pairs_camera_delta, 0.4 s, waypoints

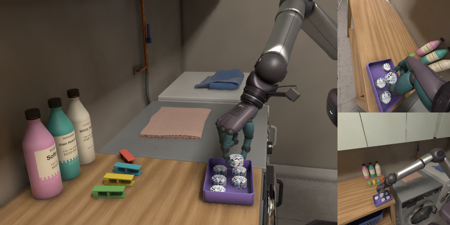R 168 112 824, 3 94 33, -88 18 -44, 20, tips 15 22 124, 15 69 125, 7 45 63, -10 42 56, -22 42 51. Camera 474, -5 -94 -33

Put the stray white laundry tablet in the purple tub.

position x=-1 y=+29 z=-40 rotation rx=-0.6 ry=-4.7 rz=-1.9 grip=-15 thumb thumb_x=+1 thumb_y=+11 thumb_z=-2 index index_x=+2 index_y=-10 index_z=-2 middle middle_x=+0 middle_y=+0 middle_z=+0 ring ring_x=+0 ring_y=+0 ring_z=+0 little little_x=+1 little_y=+0 little_z=+0
